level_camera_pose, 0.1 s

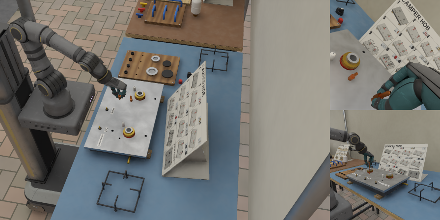R -161 1103 1026, 0 100 1, 98 0 -19, 3, tips 14 27 104, 15 46 105, 5 38 53. Base. Camera 1229, 2 76 65, 100 -3 0
R460776506500600501598500481003t500500500i500500500m500500500 B500500500

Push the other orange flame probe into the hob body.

R458776494500600499595500470000t502510497i501491496
